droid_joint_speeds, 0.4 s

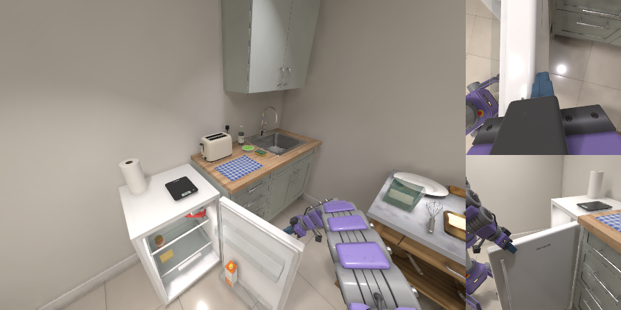R joints 55 18 -24 17 -111 -21 63, 616 -139 317, 26 47 -84, 89 -46 1, 0. Torso joints 11. Base. Camera 66 138 1076, 88 2 -47, 2 -100 0

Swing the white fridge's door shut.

[-0.42, -0.18, -0.10, 0.27, 0.63, -0.03, -0.70, 1.00, 0.000, 0.000, 0.000, 0.000]
